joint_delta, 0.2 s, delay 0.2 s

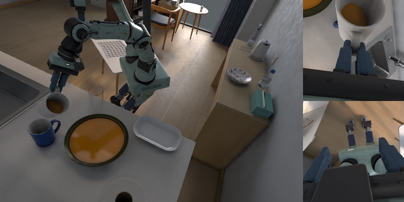R joints -50 24 -1 56 -20 109 43, 297 22 279, 0 0 -100, 0 -100 0, 94. L joints 42 13 31 54 -29 70 -101, 433 501 234, 45 24 -86, 87 10 49, 14. Torso joints 280. Camera 340 1069 710, -35 -63 -70, -93 34 15

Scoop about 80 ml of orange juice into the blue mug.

R499500500500500501500500 L463608560427512465462486
